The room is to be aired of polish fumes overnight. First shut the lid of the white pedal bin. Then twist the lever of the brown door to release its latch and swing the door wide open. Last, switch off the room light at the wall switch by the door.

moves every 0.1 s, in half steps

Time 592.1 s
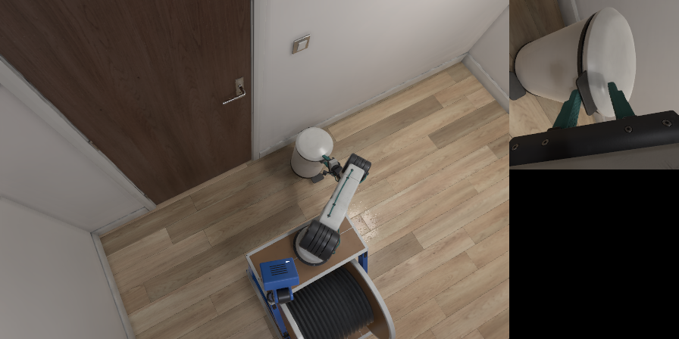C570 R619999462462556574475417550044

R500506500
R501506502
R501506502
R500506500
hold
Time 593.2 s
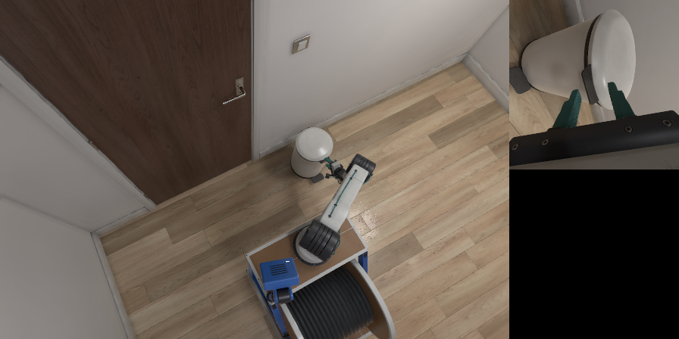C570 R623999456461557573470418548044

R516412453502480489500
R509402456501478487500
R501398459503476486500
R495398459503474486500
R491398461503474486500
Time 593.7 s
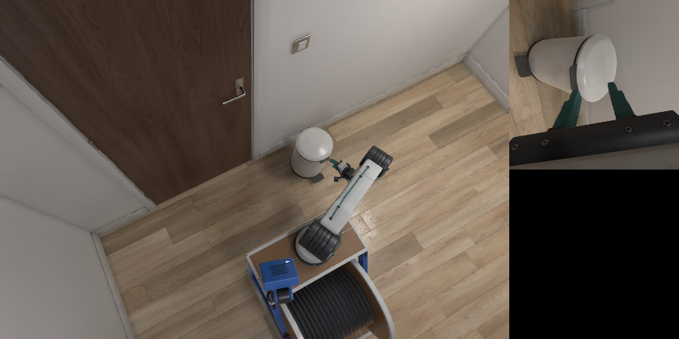C570 R625982443455561566451422538044

R487398460504474488500
R478400461504472488500
R474400461503472486500
R470400460503474486500
R468400461506472487500
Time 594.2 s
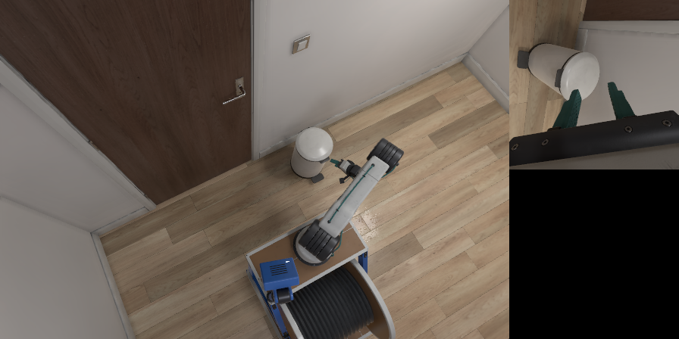C570 R619954432449565556433429521044

R462404463506472487500
R458404465505472485500
R453404467505470485500
R450406470507470484500
R446408476506468483500
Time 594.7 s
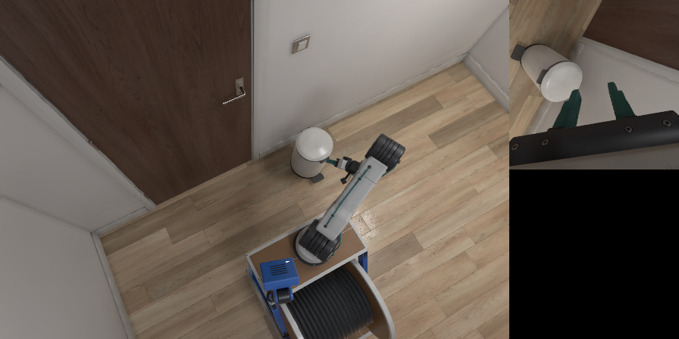C570 R608928423445570546421439498044

R440410485506468483500
R439412492508470482500
R435414498507470480500
R433416505507470480500
R432418512509470479500
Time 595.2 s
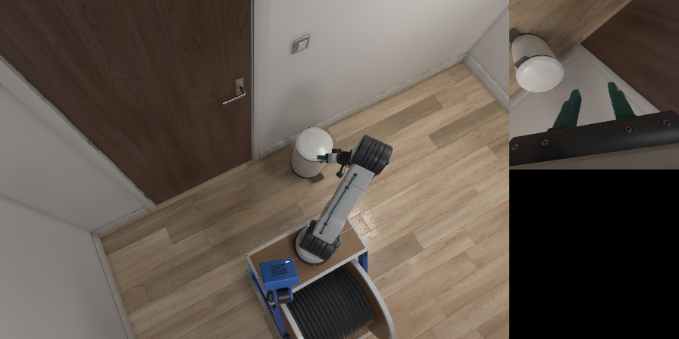C570 R591904421447577535415456471044

R431422516511472479500
R430422519511474479500
R429424517511474479500
R427426516513474478500
R426426514515474477500
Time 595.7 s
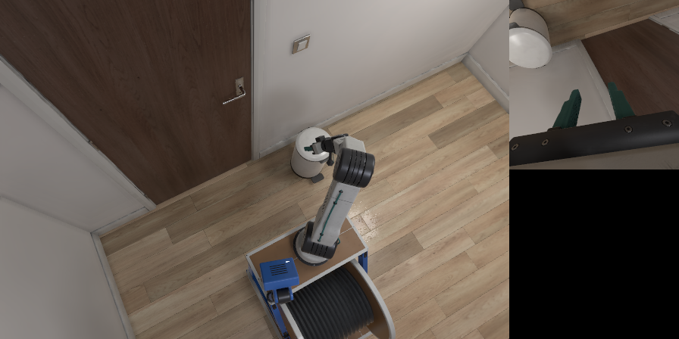C570 R571883426456584532419479445044

R430426512515476479500
R431428510517476478500
R433432509517476478500
R433432509517476478500
R435436508519478478500
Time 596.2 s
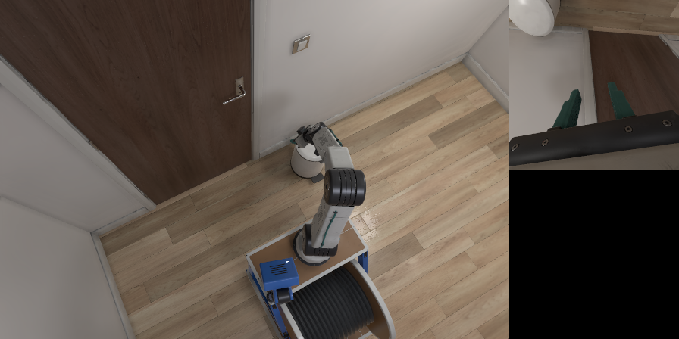C570 R552863428467587537432506427044

R437440509520478479500
R436444512518476480500
R437448514518474480500
R436452516520474479500
R435456521520476479500
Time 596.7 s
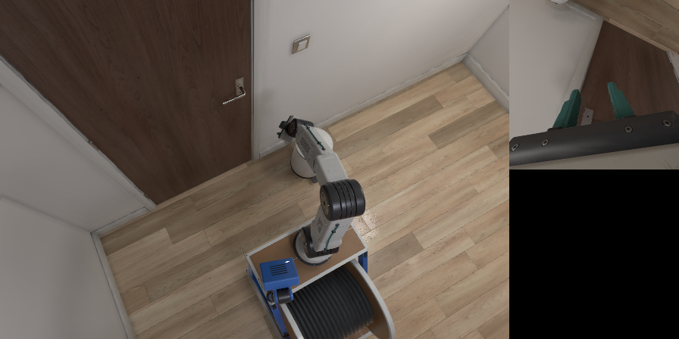C570 R535848432476585546454532417044

R434462523518476480500
R435468525517474478500
R434474530517474478500
R429478534517476478500
R428482535517476478500
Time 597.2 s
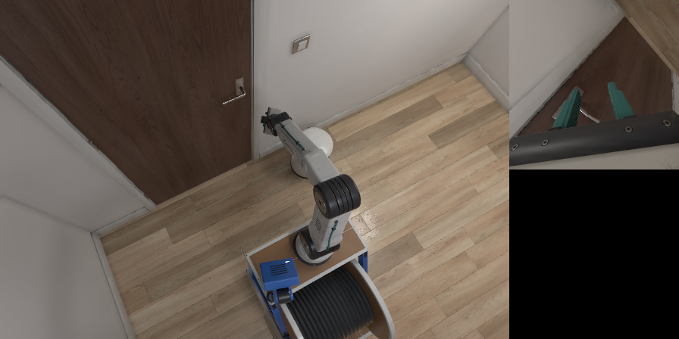C570 R516840440481581555483553417044

R426486537517476476500
R425490540517478476500
R420496542519478478500
R417498545520476479500
R413504551520476479500
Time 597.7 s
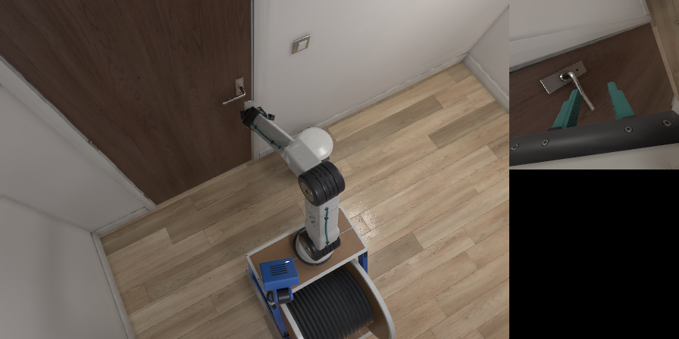C570 R494838451485575565515566427044

R413514553520480479500
R427530554516484485500
R447540557512488491500
R470544555507494495500
R484542547
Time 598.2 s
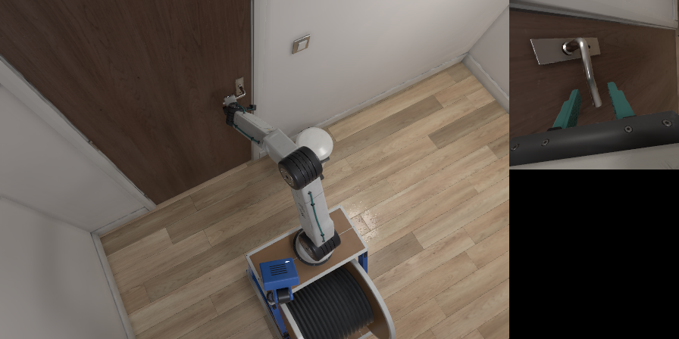C570 R477846466486568572533572438044

R496532538
R498524527
R499512513
hold
hold
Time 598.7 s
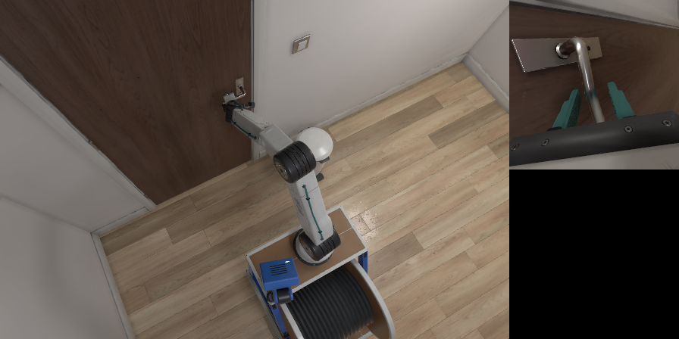C570 R476852472485568572532572438044

hold
R502500499500500500460
R503500501500500500460
R503500501500500500460
R502502499501500497500
R504510499506500487484
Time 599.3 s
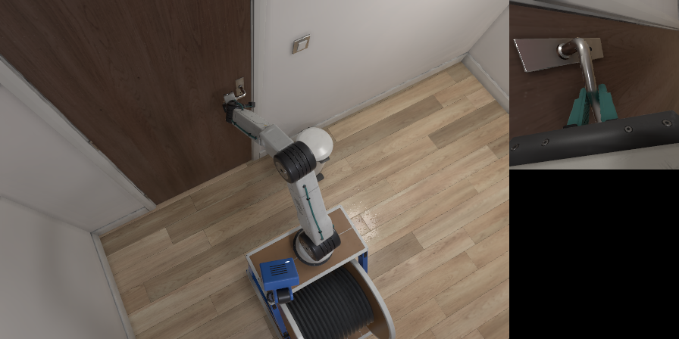C570 R476852472486568572535572439016

R505520502512502476500
R508524503516502470500
R508526503516502470500
R510524505516502470500
R513524506516502470500
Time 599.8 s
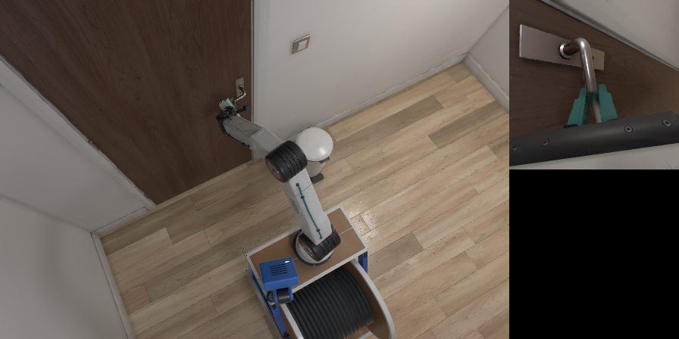C570 R478857473505556583556567451016

R514524508514502471500
R516522507514502471500
R516520507511502474500
R515516505509502479500
R517512489505506490500
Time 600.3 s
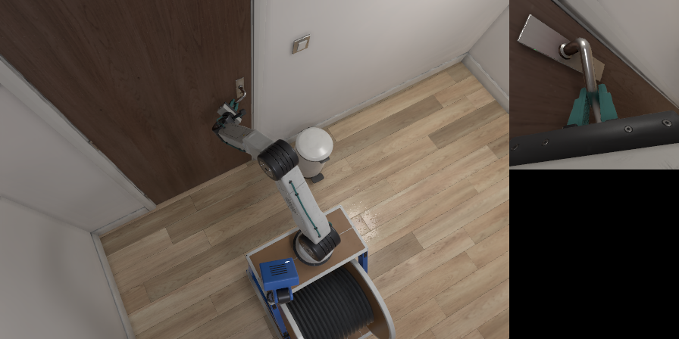C570 R481861474518541589571557460016

R521506470499508498500
R527504447496512506500
R528502429494516511500
R528498412490518519500
R524492407487518528500
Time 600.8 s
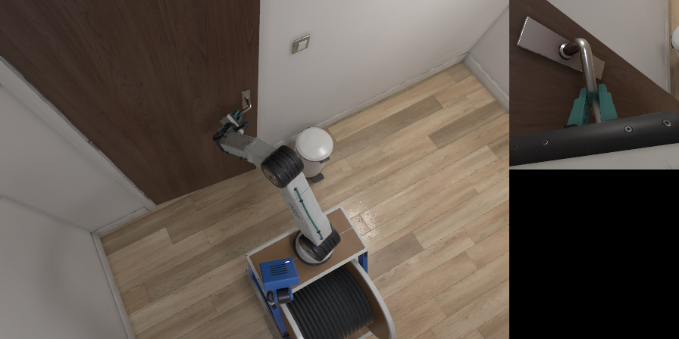C570 R487859455524547585560562449016

R517490412487516533500
R514490420487514533500
R511488423488514535500
R509488419490514534500
R509488413492516533500
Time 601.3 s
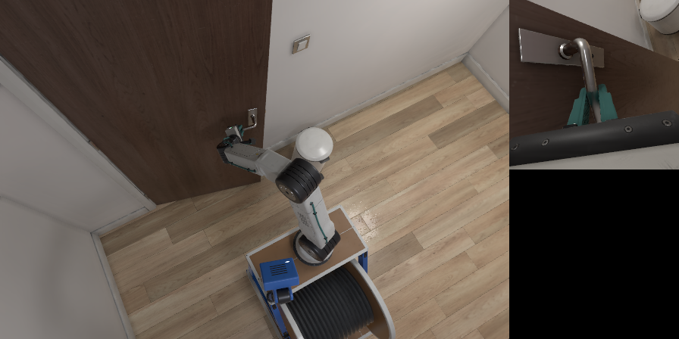C570 R489854432518561577531570436016

R507488407492516533500
R507492401493518526500
R505496397496518519500
R503500402498518511500
R501502414499516509500
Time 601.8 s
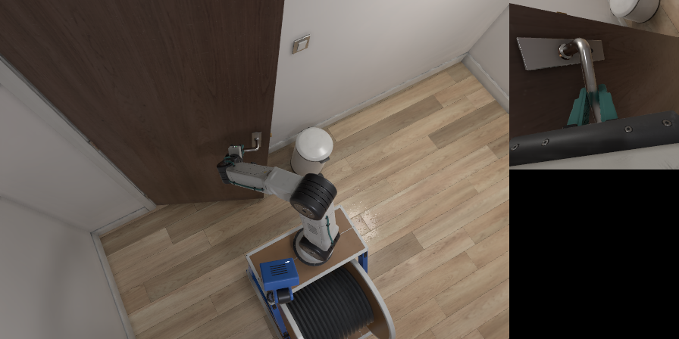C570 R491852405520566572508572431016

R498504430498512507500
R496504441498510507500
R496504457498508505500
R497504469498506505500
R499504486
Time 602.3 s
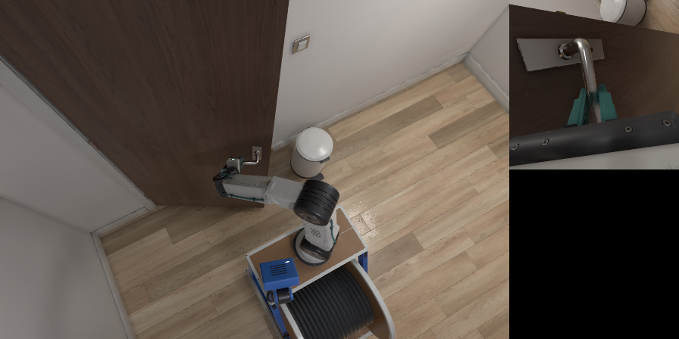C570 R490851392524567570501572431016

hold
hold
R500500500500500500500
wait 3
R500500500500500500520
hold
hold
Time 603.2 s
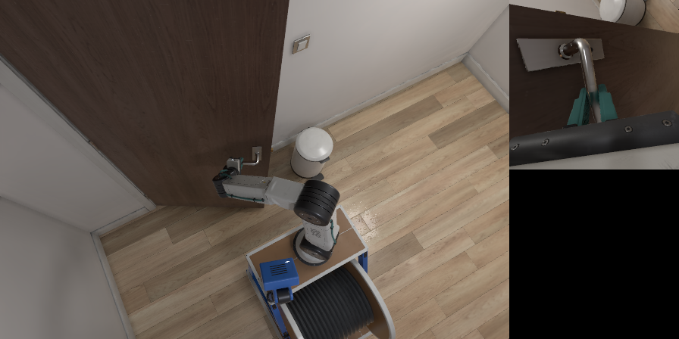C570 R490851392524567570501572431018

hold
hold
hold
R499498498
R493484481499500503500
R487464462500502504500
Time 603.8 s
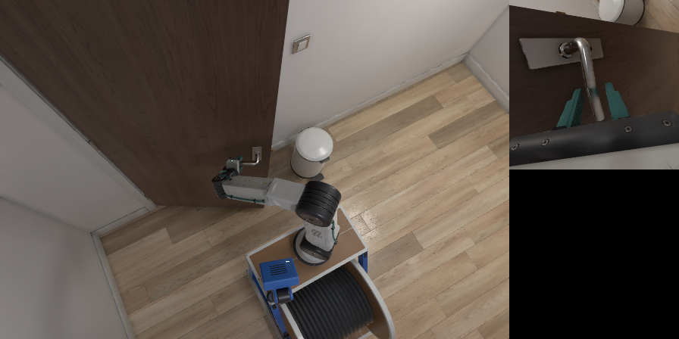C570 R489849389523568570500572430036

R499440460495506508500
R519422471491512516500
R537412484487516522500
R547414495484518525500
R551418499483518528500
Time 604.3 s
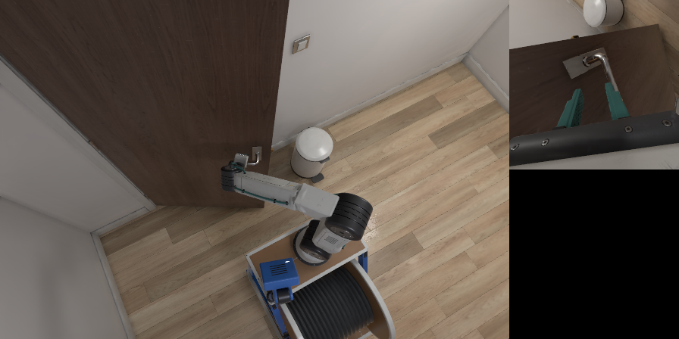C570 R497827383518579559478562425036

R551422499486516529500
R553422499486516529500
R553422499486516529500
R554424501486516529500
R555426502486516529500
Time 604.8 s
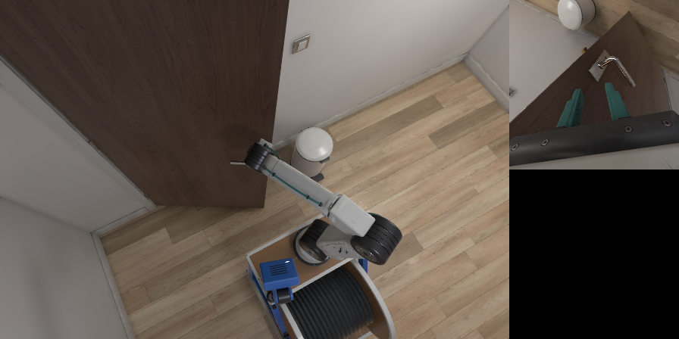C570 R512806383501589546451540423036

R554430507485518527500
R553434509485518527500
R553438516484518525500
R552440523482520526500
R548446531482520524500
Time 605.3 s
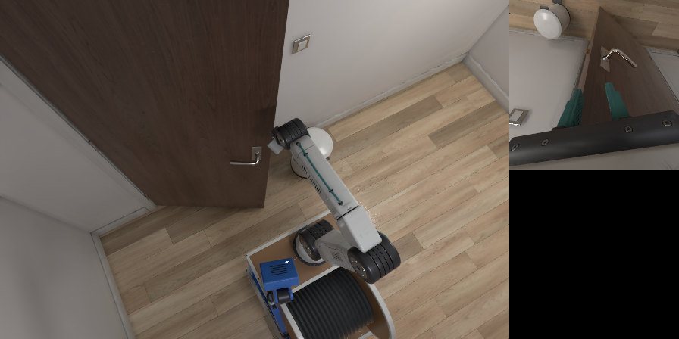C570 R526788388484593532431512429036

R546450536482518524500
R542454542482516524500
R542456546482516526500
R536458548480516527500
R530458549480516527500
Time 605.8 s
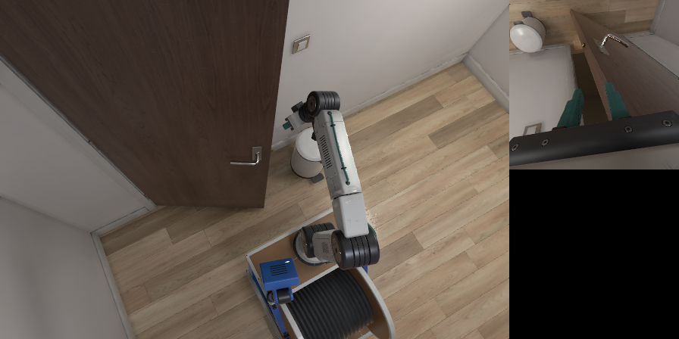C570 R537775400464591519421481441036

R520462552480514525500
R511464551478512526500
R506468554475510525500
R501468553475510523500
R492468550472510522500
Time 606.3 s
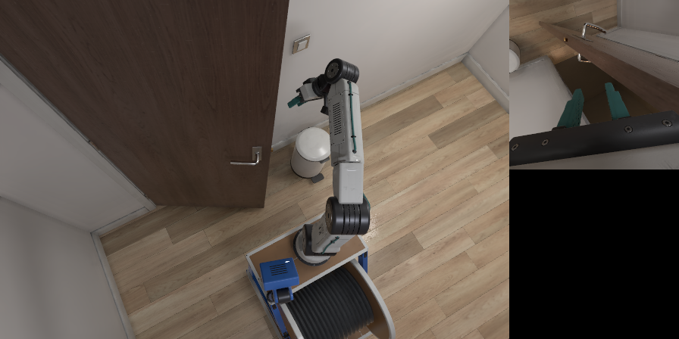C570 R540765414445583504424451458036

R481466544472510522500
R470466538472512522500
R462464530472512522500
R458464525472510522500
R455464522472510522500
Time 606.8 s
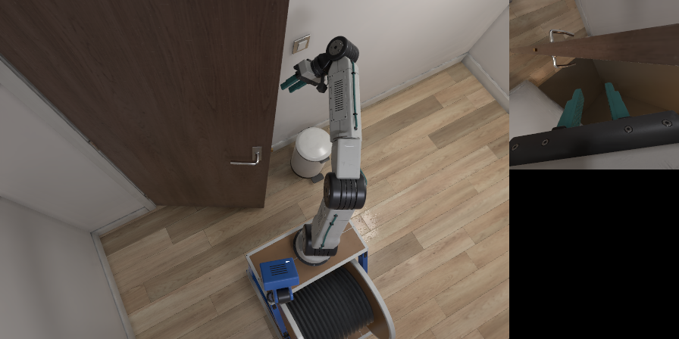C570 R531755423429570489433429481036

R453464518469510520500
R454464514469508519500
R454464509469506519500
R455462507468506517500
R458464503468504517500
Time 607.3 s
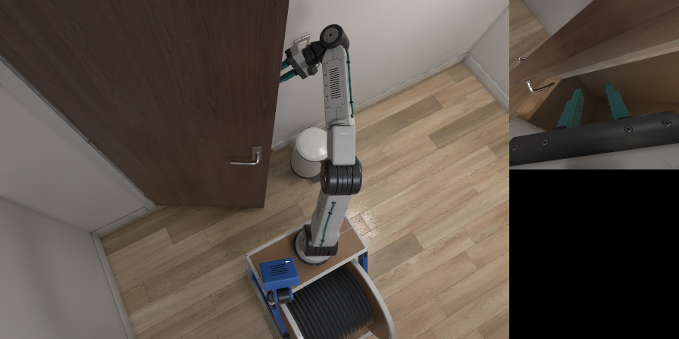C570 R519745426418552477445417509036

R464468497469502514500
R472472487475500512500
R477478479481500507500
R487488484489500504500
R495496493
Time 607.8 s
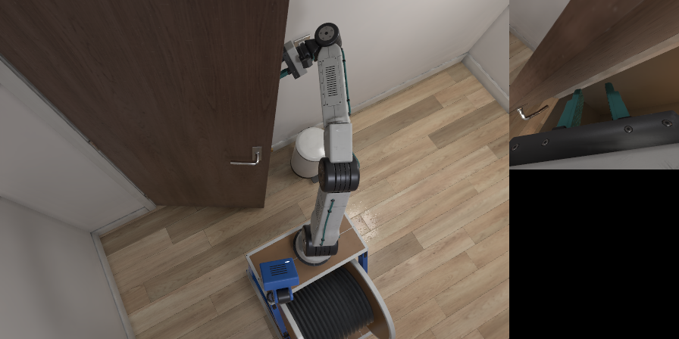C570 R513740423414541469451416525036

hold
hold
R503500480503502497464
R504500460505504492500
R503498458507504491500
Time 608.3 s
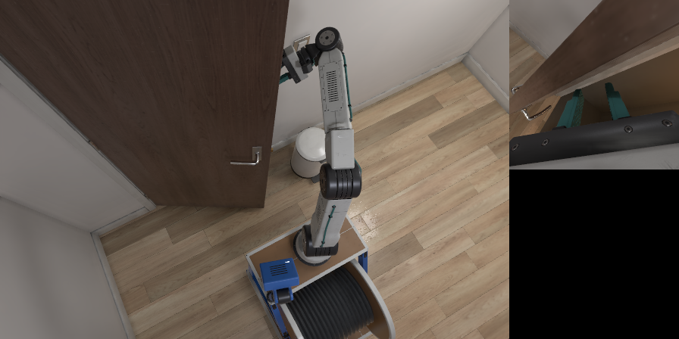C570 R513739417415544471449417523033

R503502469506502493500
R502500467504500494500
R501500465503502492500
R502500450505500490500
R502500433505498490500
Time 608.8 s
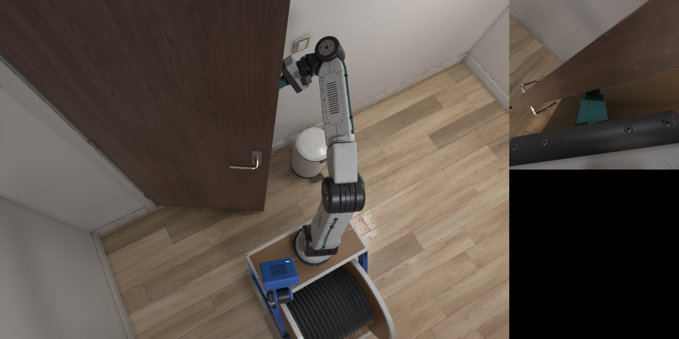C570 R514740407418552474443420520000

R500500412504496488500
R498500400504496483500
R494500391502492484500
R491500390499488487500
R487498389498486488500
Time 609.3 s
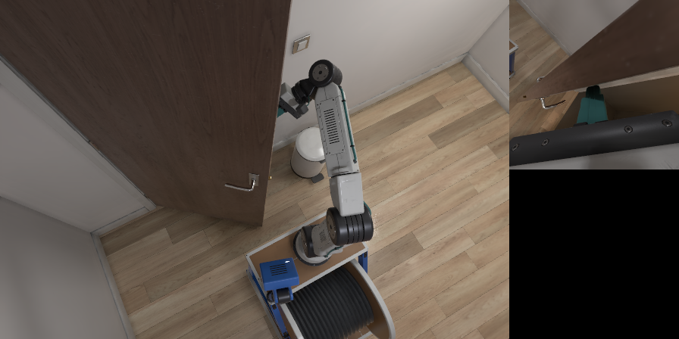C570 R512740378428562470432428514000

R484498388498486488500
R480498388496484491500
R476500389495482491500
R472500391493482494500
R471498391494482496500
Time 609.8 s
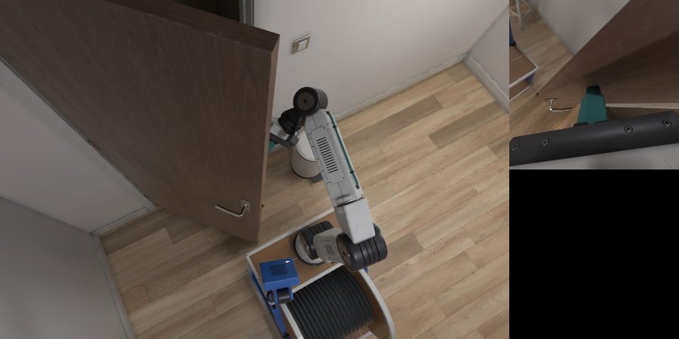C570 R506740348438566457425434506000

R466498395495482498500
R462498397494482500500
R458498396493482503500
R455498395491484505500
R450498399492486507500
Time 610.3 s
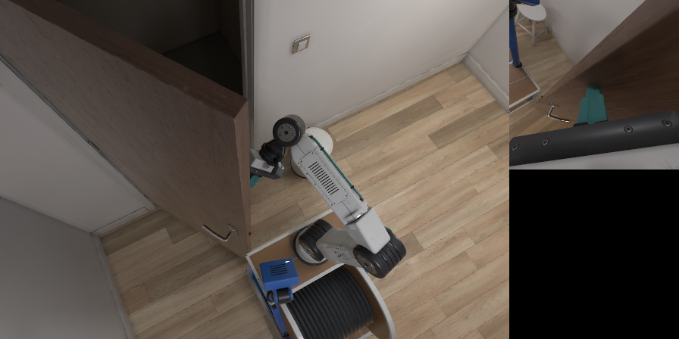C570 R494740319445563444426433498000

R447498403491488510500
R443498404490490513500
R440498405489492515500
R436496407486496514500
R432496408486498514500
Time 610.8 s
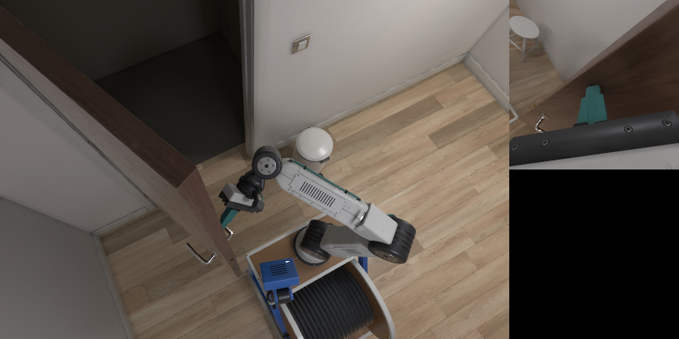C570 R478740292444551435434425499000

R429496412486500514500
R426498415487504511500
R423498418488506509500
R422498421488506509500
R420498426490508508500
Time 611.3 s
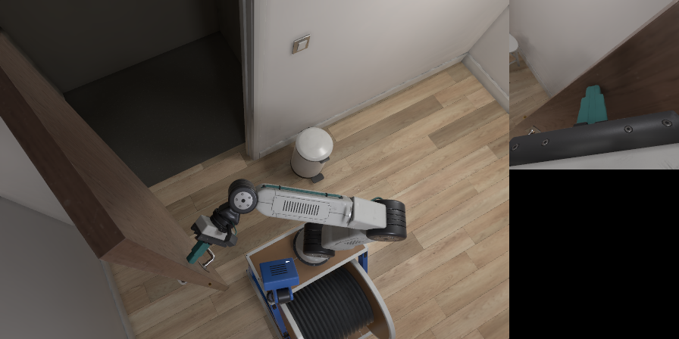C570 R458740269438539432441420509000

R422498432494508507500
R424500437496508506500
R428500442498508505500
R433498449500508504500
R436498456500508506500
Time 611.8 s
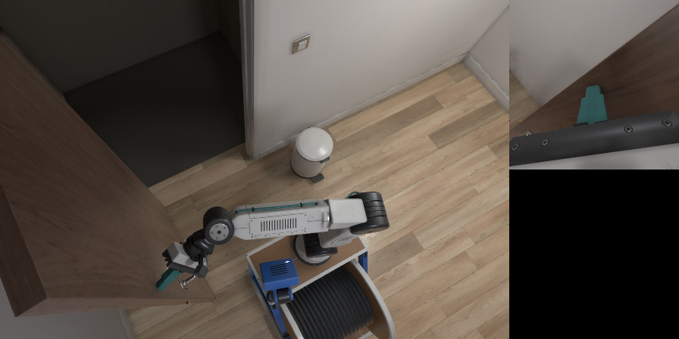C570 R439739253431535436445418514000

R440500461502506506500
R448500465501506504500
R454500469503506503500
R460500475503504503500
R464500480503504503500
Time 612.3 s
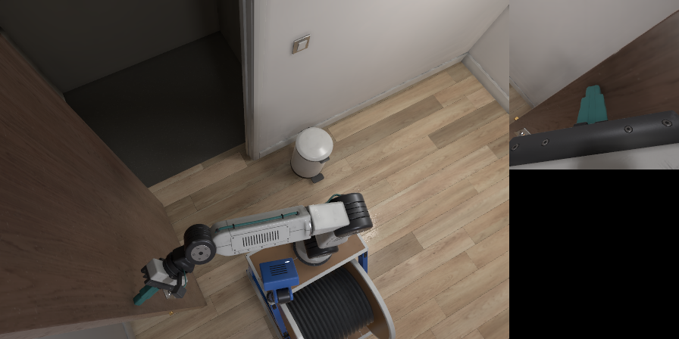C570 R426740245427535441448416514000

R469498482503504503500
R475500484503502503500
R481500490503502501500
hold
R499498498
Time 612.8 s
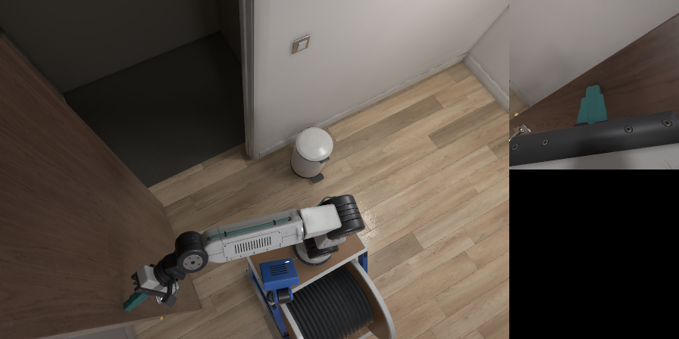C570 R421739242426535443449415513000

hold
hold
R517496528502502499500
R534490560503506497500
R544490586503508497500
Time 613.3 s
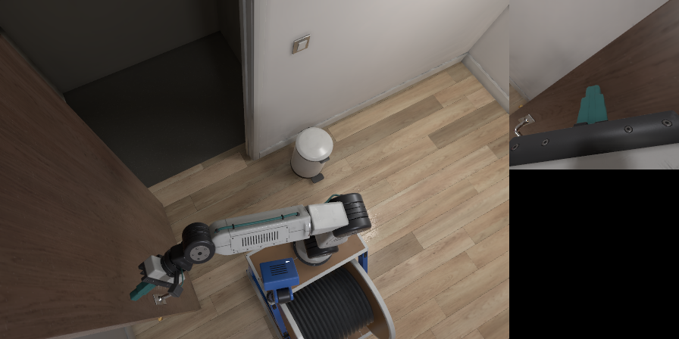C570 R426738250425537445449415514000

R540502598504510494500
R544504603504512494500
R544508603506514493500
R546512602506514493500
R548516601505516492500
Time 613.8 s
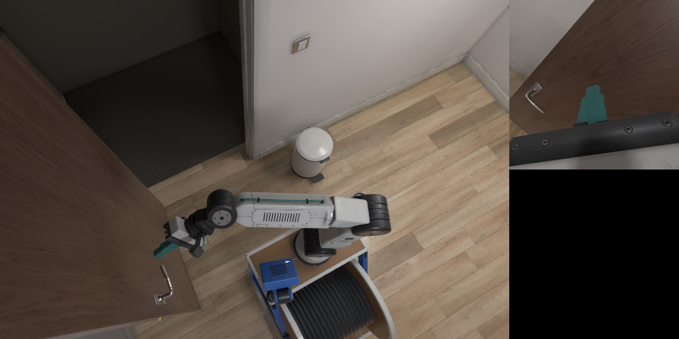C570 R438740278421543456446417516000

R554518599505516492500
R557520598505516492500
R558524595505516492500
R560526593505518492500
R563528591505518490500
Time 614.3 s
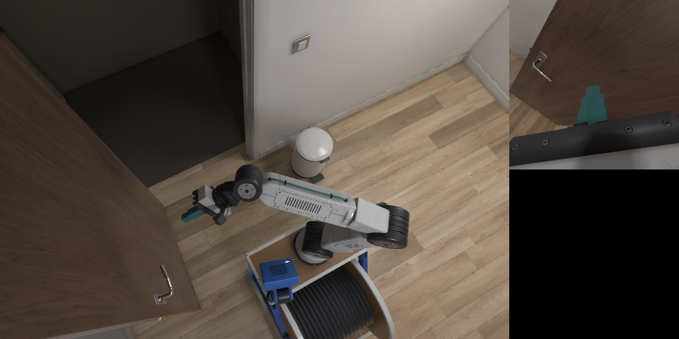C570 R455746305419550470443421522000

R565530591505518490500
R566532588505520490500
R568534585505522490500
R568536587505522490500
R566538588505522490500
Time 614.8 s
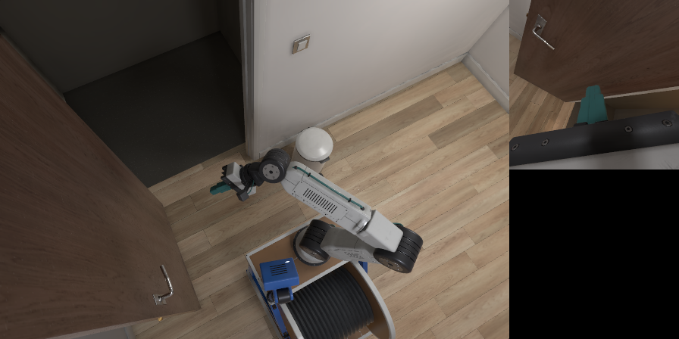C570 R473755329419558487441425530000

R563538589504522488500
R561538592504524488500
R558538595505524490500
R557536598505524490500
R554536599505524490500
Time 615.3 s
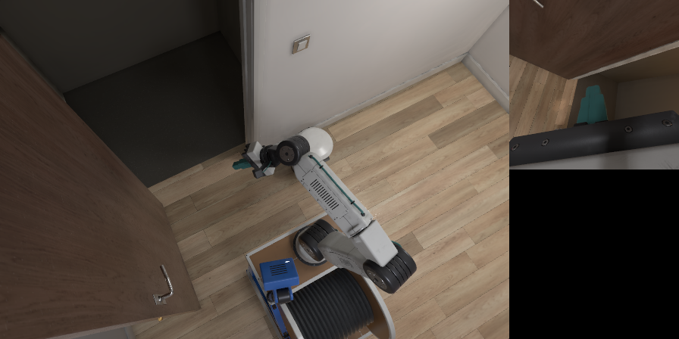C570 R489765354424565506442429540000

R552534600505524492500
R550532601505522492500
R551532603505522492500
R551530603503522492500
R552530600504520494500
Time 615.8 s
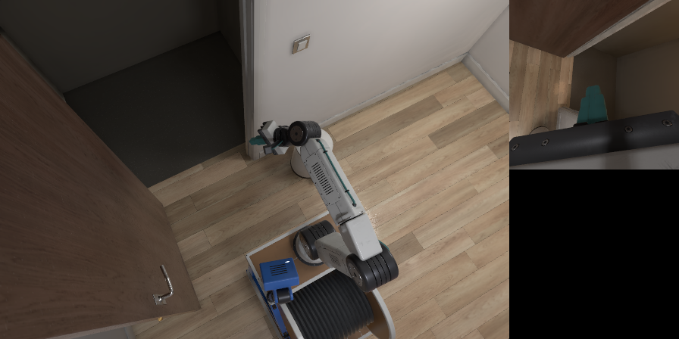C570 R503774381431569522446431549000

R554532601504520494500
R555532599504520494500
R557532598504518494500
R560534595504518494500
R561536592504518494500
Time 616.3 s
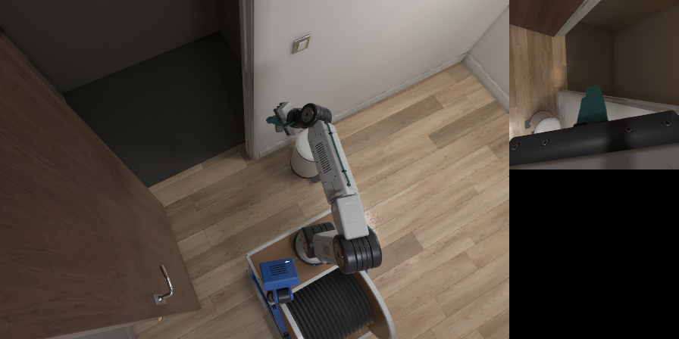C570 R519783407439571535452432555000

R563534589505518496500
R563534591503520497500
R564534593503520497500
R561534596505518496500
R557532598506518498500
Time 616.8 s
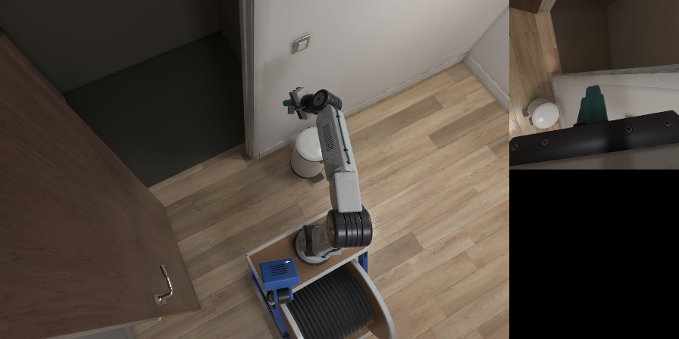C570 R536792432448571547460431560000

R554530599506518498500
R551528603506518498500
R549528603505518496500
R546526602505518496500
R543524606506518498500
